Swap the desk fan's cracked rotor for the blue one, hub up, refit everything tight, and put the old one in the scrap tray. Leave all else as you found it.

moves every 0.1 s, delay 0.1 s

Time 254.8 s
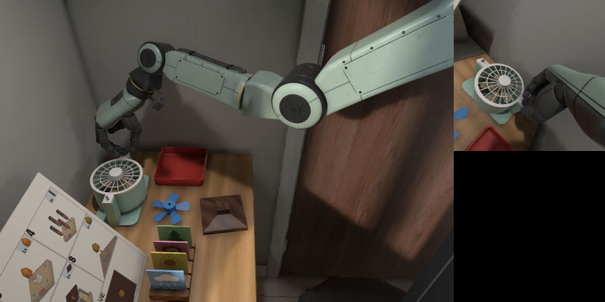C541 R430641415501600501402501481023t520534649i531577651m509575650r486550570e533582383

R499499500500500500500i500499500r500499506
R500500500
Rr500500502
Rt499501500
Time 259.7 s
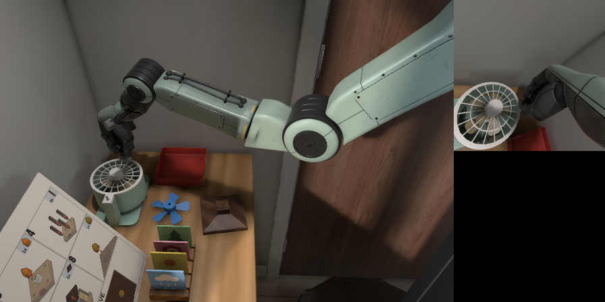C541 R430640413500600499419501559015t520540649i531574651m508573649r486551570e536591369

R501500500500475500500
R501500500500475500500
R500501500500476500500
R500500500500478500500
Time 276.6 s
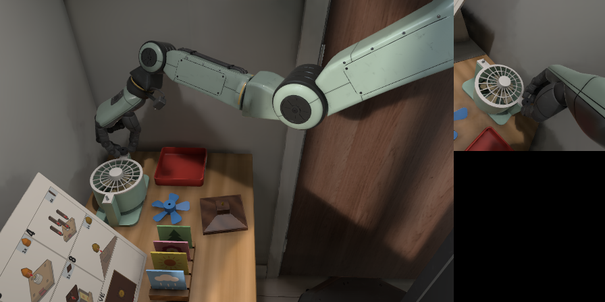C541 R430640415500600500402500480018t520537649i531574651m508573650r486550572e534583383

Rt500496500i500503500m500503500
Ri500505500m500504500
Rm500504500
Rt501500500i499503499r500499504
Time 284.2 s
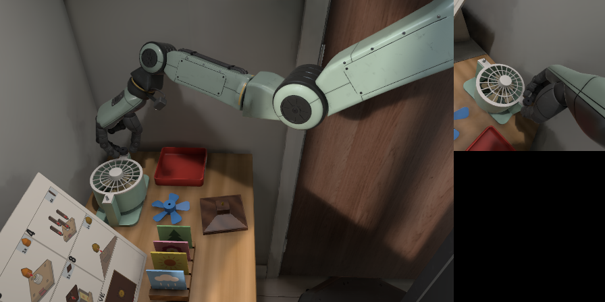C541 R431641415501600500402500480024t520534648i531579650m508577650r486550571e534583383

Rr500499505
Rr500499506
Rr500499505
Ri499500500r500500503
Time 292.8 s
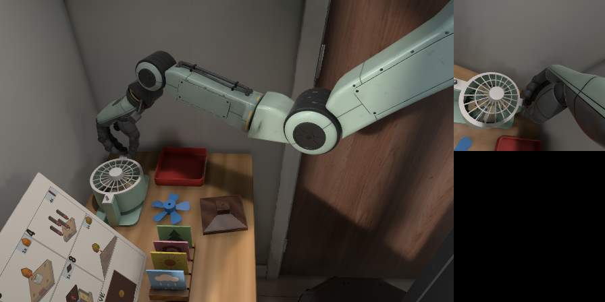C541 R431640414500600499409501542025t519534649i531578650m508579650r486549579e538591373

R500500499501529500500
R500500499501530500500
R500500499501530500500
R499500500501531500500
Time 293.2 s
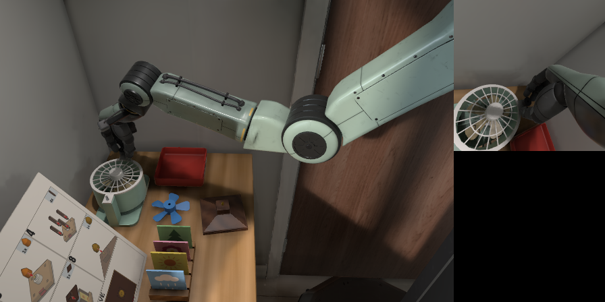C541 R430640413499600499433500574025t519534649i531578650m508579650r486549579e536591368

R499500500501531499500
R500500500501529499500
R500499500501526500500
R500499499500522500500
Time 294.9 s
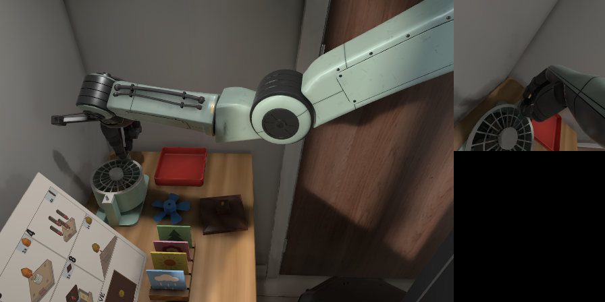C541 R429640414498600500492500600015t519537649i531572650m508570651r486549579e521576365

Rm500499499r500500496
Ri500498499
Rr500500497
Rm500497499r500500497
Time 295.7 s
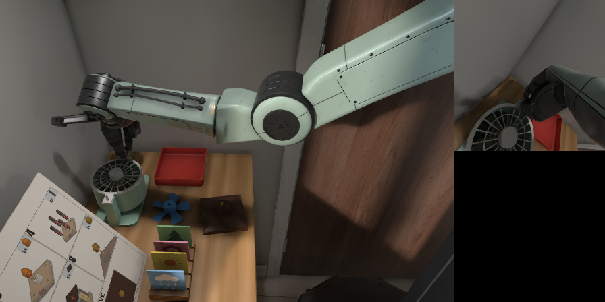C541 R429640413499600499489500599014t519539648i531573650m508571650r486550573e521577365

R501500500500485500500
R500500501500483500500r500500501
R500499501500481500500
R501500500500479500500
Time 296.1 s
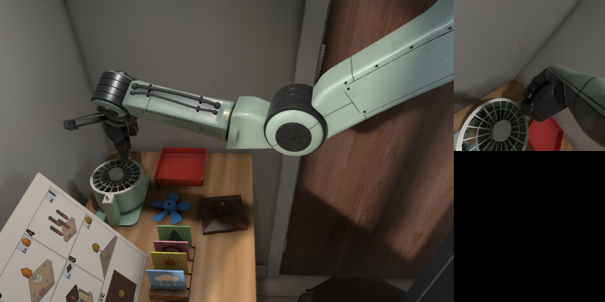C541 R430640413499600499465500594014t520539648i531573650m508571650r486550572e527583365

R501500500500478500500
R500500501500477500500
R500500500499476501500t500505499r500500499
R501500500499475501500
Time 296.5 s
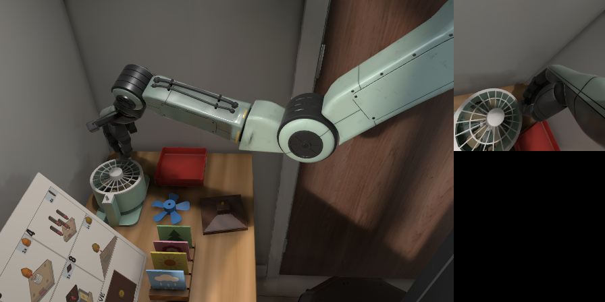C541 R430640414500600500435500576014t520539648i531573650m508571650r486550573e533589367

R500500501500474500500m500497499
R500500500500475500500
R500500500500475500500
R500500500500475500500
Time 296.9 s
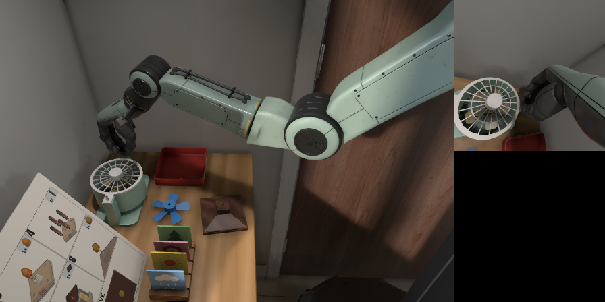C541 R431640414500600500411500546014t520539649i531574650m508571650r486550572e538591371

R500500500499476500500
R500500500499478500500
R500500500500479500500
R500500500500481500500
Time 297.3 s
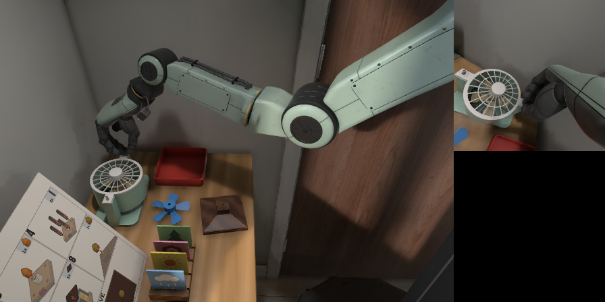C541 R431640414501600500401501511014t520539649i531574650m508571650r486550572e537589377

R501500500500483500500
R500500500500485500500
R500500500500487500500t499504499m500498499
R501500500499492500500t499503499
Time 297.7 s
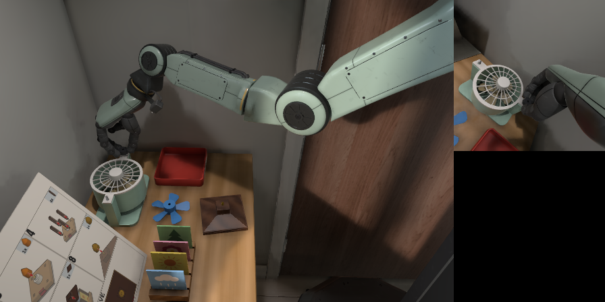C541 R431640415500600501401501483014t520539649i531573650m508571650r486550572e534584382

Rr500500501
Rt500503499
hold
Rt500504499
Rt500502500i500499500m500499500
Rt500499500i500501500m500499500
Rm500501500
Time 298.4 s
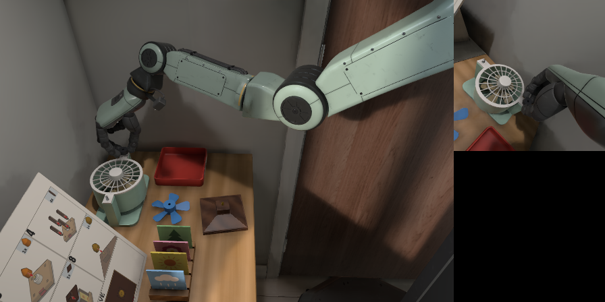C541 R431640415500600500402500481015t519539649i531574650m508571650r486550573e534583383

Rt500499500i500501500
Rt500499500i500501500m500501500
Rt500498500i500502500m500502500
Rt500496500i500504500m500505500
Rm500505500
Ri500501500
Rm500503500r500499503
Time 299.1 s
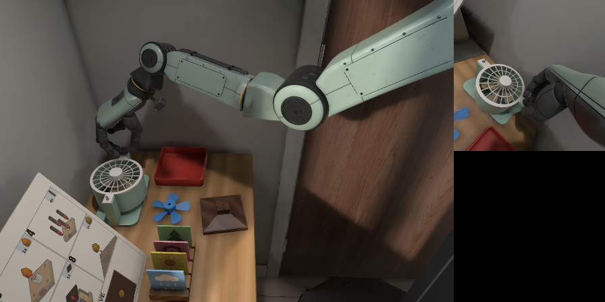C541 R431640415501600500402501481023t519535649i531579650m508576650r486550573e534583383

Rr500499505
Rm500501500r500499505
Rr500500504
Rt500499500r500500502
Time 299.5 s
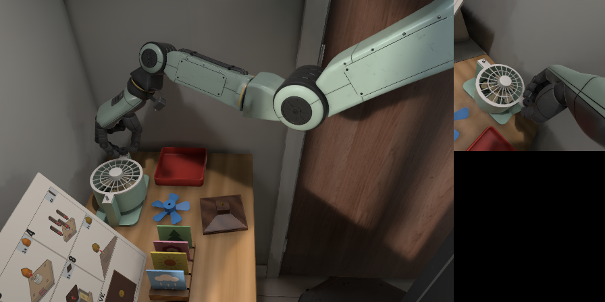C541 R431640415500600500402501481025t519534649i531578650m508579650r486549577e534583383

hold
R500499500500504500500r500500501
R500500500500511500500
R500500499500518500500
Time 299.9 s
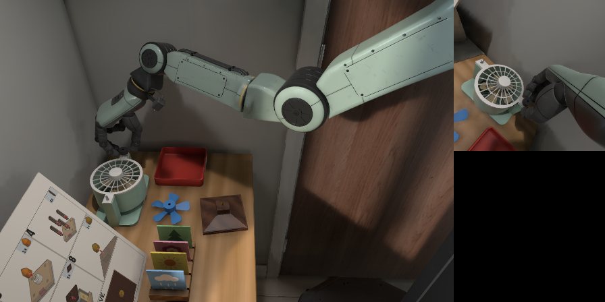C541 R431640415500600500401500486026t519533649i531578650m508579650r486549579e534584382

R500500499501523500500
R499499500501526500500
R500501499500528500500
R500501499500529501500
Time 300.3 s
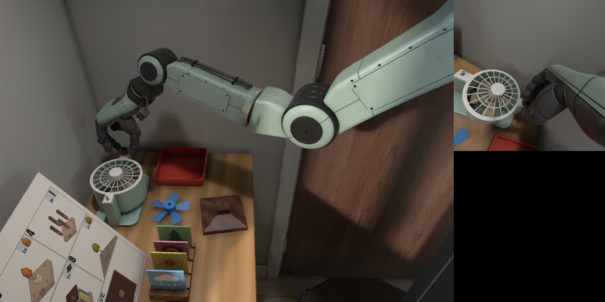C541 R431640414501600500403501522026t519533649i531578650m508579650r486549580e537589376

R500500499501530501500
R500499499501529500500
R500500499501529500500
R500500499501530500500
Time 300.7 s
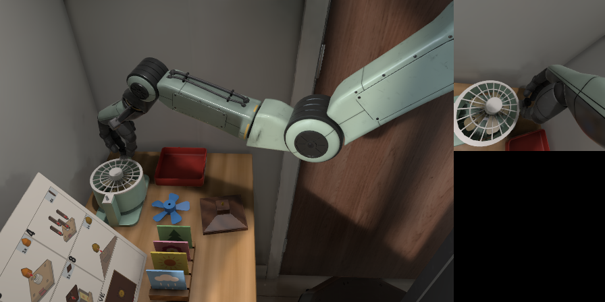C541 R430640414499600500422500563026t519533649i531578650m508579650r486549580e537591370

R500501499500531500500
R499501499500531500500
R499500499501530499500
R499499499501527499500
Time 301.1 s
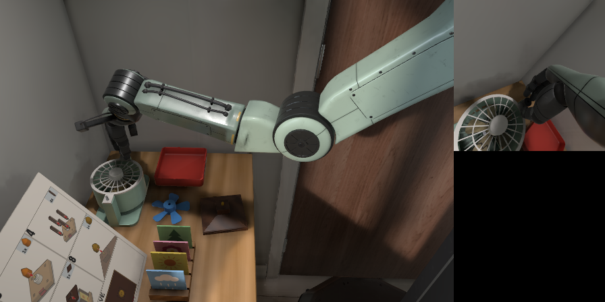C541 R430640413498600500459499591026t519533649i531578650m508579650r486549580e531587366

R500499499499523499500
R500500500498518499500
R500500500499511499500
hold
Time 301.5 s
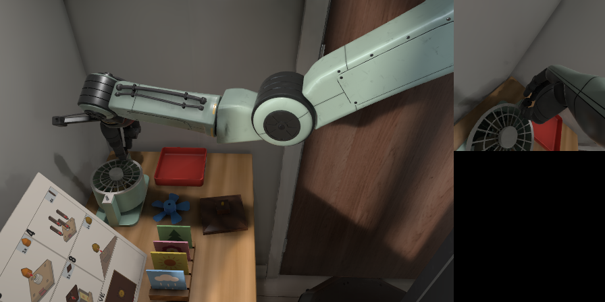C541 R429640413498600499490501600026t519533649i531578650m508579650r486549580e521577365

hold
Rt500501500m500498500
R501499500t500504500i499496500m500495500
Rt500505500m500494500
Ri500495500m500494500
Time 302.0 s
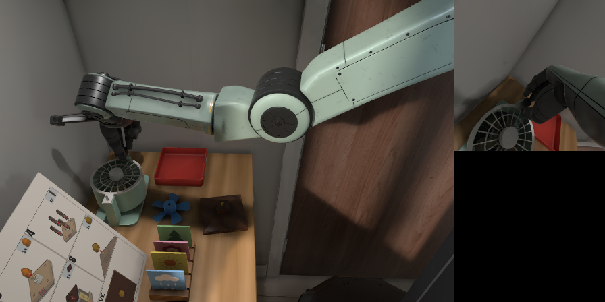C541 R429640413499600499492501600023t519535649i531577650m508577650r486549580e520576365

Rt500504500i500501500m500494500
Rt500504500i500501500m500494500
Rt500499500m500497500
Rt501503499i500497499m500498498r500500499
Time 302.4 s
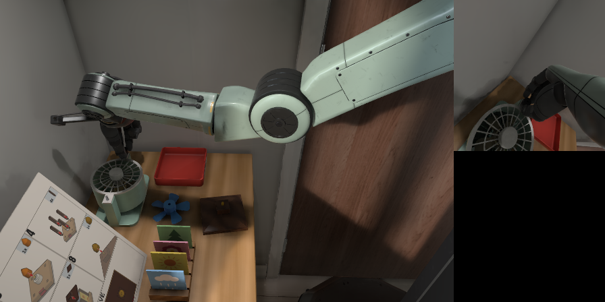C541 R430640413499600499492501600015t519539649i531576650m508571651r486549580e520576365

R500501500500499500500t501505498i500496499r500500496
R500500500500495500500t500504499
R500500500500491500500m500498499r500500496
R500500500500487501500r500501497
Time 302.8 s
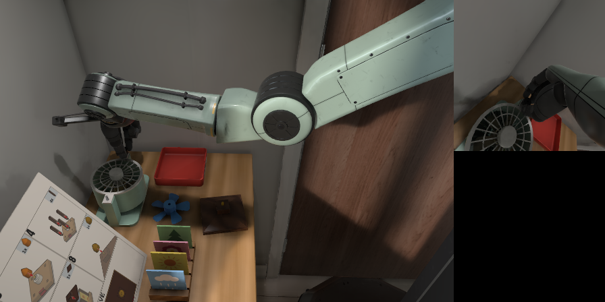C541 R430640413499600499487501599014t519539648i531574650m508570650r486549576e521577365

R500500500500484501500
R500500500500482500500
R500500500499481500500
R500500500499479500500
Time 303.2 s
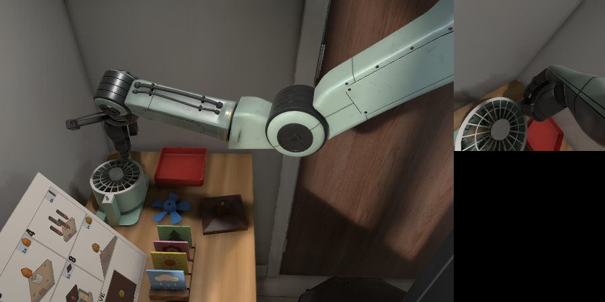C541 R430640413500600499462501592014t519539648i531574650m508570650r486550574e527584365

R501500500500477500500
R501500500500476501500t500504499r500500499
R500500500499475501500m500497499
R500500500499475500500r500500498
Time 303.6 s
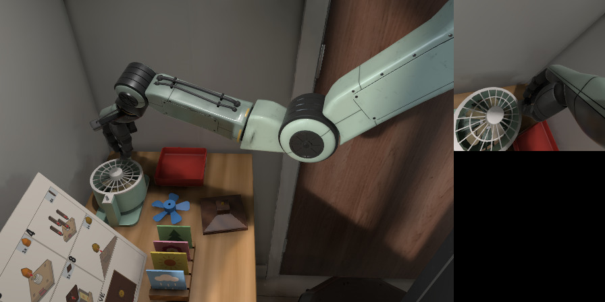C541 R430640414500600498432501573014t520539648i531574650m508571650r486550573e534589368

R500500500500475500500t500504499
R500500500500475500500
R500500500500475500500
R500500500500476500500
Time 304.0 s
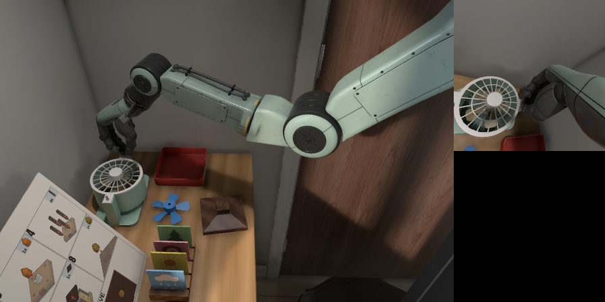C541 R431640414501600499409502542014t520539648i531574650m508570650r486550572e537591372

R500500500499477500500
R500500500499478500500
R501500500500479500500
R501500499500481500500
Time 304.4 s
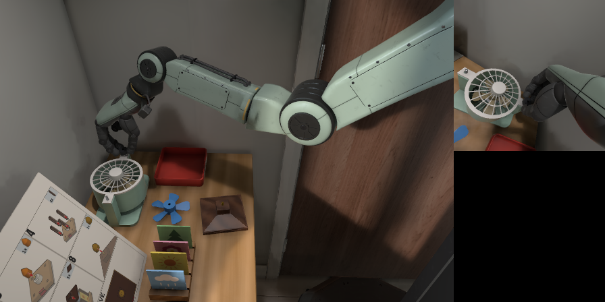C541 R431640414502600499400502508014t520539648i531574650m508570650r486550572e536588378

R500500500500484500500
R500500500500486500500
R501500500499489500500
R501500500499494500500
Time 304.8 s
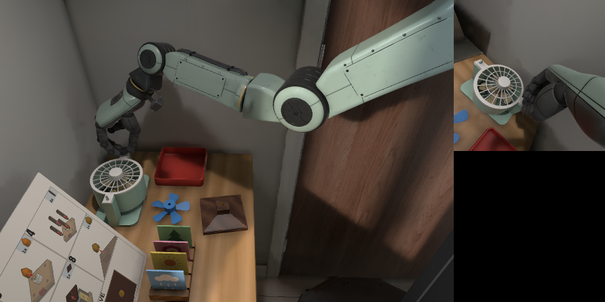C541 R431640415501600500401501483014t520539648i531574650m508570650r486550571e534584382

hold
hold
Rt499503499m500498499
Rt500501500i500499500m500499500
Rt500499500i500501500m500501500
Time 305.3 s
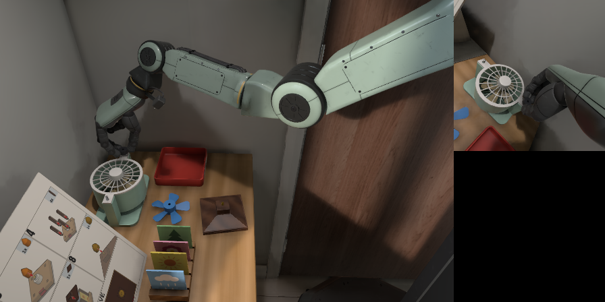C541 R431640415501600500402501480014t520539648i531574650m508570650r486550571e533582383

hold
R500500499t500499500i500501500m500501500
Rt500498500i500501500m500501500
Rt500496500i500503500m500503500
Ri500504500m500505500
Ri500502500
Rr500500501
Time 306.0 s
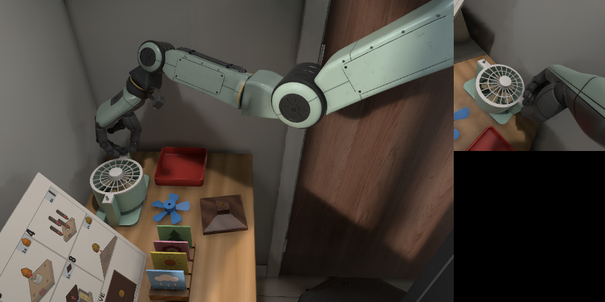C541 R431640415502600500402501480022t519535648i531578650m508575650r486550571e533582383

Rm500503500r500499504
Rt500499500r500499506
Rr500499506
hold
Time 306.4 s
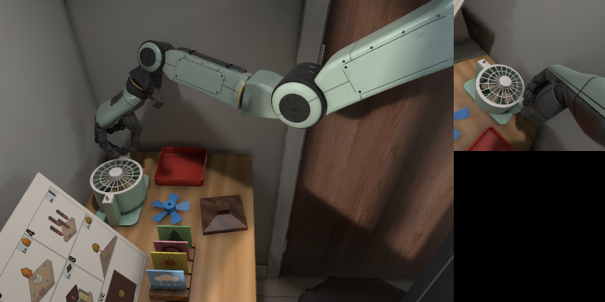C541 R431640415502600500402501480025t519534648i531579650m508579650r486549575e533582383

Rr500500502
R500500500500501500500
R500500500500507500500
R500500500500514500500
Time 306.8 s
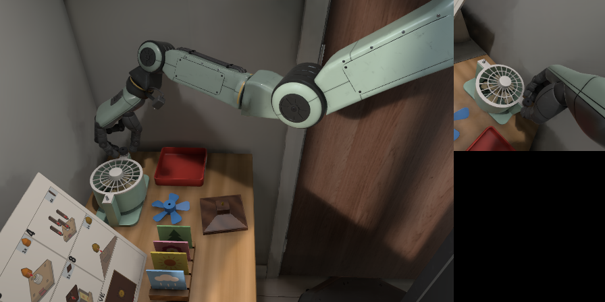C541 R431640415501600500402501481026t519534648i531579650m508579650r486549579e533582383

R501499500500520500500
R501499500501524500500
R500500499501527501500
R500501498501529501500
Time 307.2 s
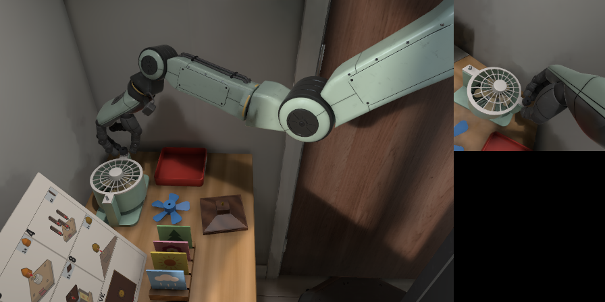C541 R431640415501600499400501510026t519534648i531578650m508579650r486549579e537588378

R500500499501529500500
R499499500501529500500
R499500500501529500500
R499501499500530500500
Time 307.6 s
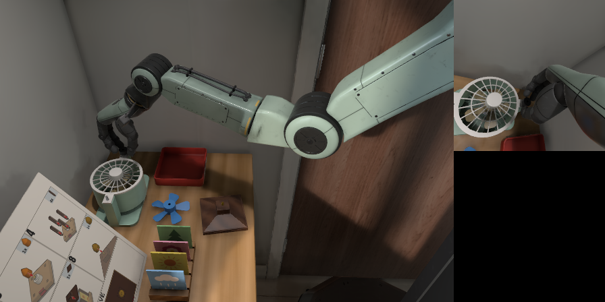C541 R430640414500600499414500552026t519534648i531578650m508579650r486549579e538591371

R499500500500531499500
R499499500501531499500
R499499499501531500500
R500500499501529500500
